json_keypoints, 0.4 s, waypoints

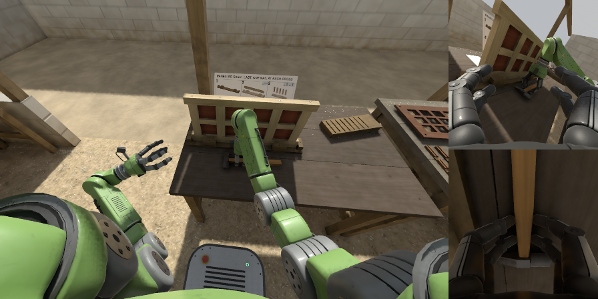R 544 -26 760, -3 -2 -100, -100 -6 3, 25, tips 18 -19 145, 18 22 146, -18 19 146, -18 -18 146. L 461 287 905, 61 -78 10, -73 -52 44, 94, tips 18 55 147, 18 -55 147, -18 -55 146, -18 55 146. Base. Head 6 53. Camera 107 9 1414, 60 6 -80, 10 -99 0
{"right": {"points": [547.7, -23.3, 879.9, 566.5, -24.8, 759.3, 521.7, -27.4, 760.7], "thumb": [18.1, -19.1, 145.2], "index": [18.4, 21.8, 145.7], "middle": [-18.4, 19.4, 146.3], "ring": [-18.4, -18.1, 146.0]}, "left": {"points": [387.4, 380.8, 892.6, 419.2, 257.4, 930.3, 503.1, 316.7, 880.0], "thumb": [18.4, 55.3, 146.6], "index": [18.4, -55.2, 146.6], "middle": [-18.4, -54.6, 146.3], "ring": [-18.4, 55.0, 146.4]}, "base": [0.0, 0.0, 0.000], "head": [0.101, 0.920]}

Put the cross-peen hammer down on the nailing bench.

{"right": {"points": [547.6, -23.4, 880.1, 579.1, -24.2, 759.1, 508.8, -28.3, 761.3], "thumb": [18.1, -32.1, 146.2], "index": [18.4, 33.3, 147.0], "middle": [-18.4, 33.4, 146.3], "ring": [-18.4, -33.1, 146.0]}, "left": {"points": [387.4, 380.8, 892.6, 419.3, 257.4, 930.2, 503.0, 316.5, 880.2], "thumb": [18.4, 55.9, 146.7], "index": [18.4, -55.7, 146.7], "middle": [-18.4, -54.4, 146.4], "ring": [-18.4, 54.8, 146.5]}, "base": [0.2, 0.2, 0.000]}
